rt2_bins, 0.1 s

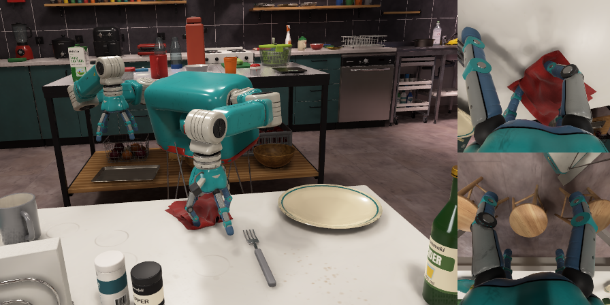R 447 8 102, 0 0 -100, 0 100 0, 126, tips 0 -73 123, 72 0 123, 0 72 123, -72 0 123. L 595 537 15, 0 -1 -100, 94 -35 1, 48, tips 0 31 126, 90 0 114, 0 -31 125, -88 0 115. Camera 1182 1079 426, -74 -60 -31, -62 78 -3

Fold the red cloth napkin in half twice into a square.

0 128 128 128 128 128 128 0 128 128 128 128 128 128 128 128 128 128 128 128 128 128 129 128 128 128 0 128 135 125 128 128 128 128 122 126 128 128 128
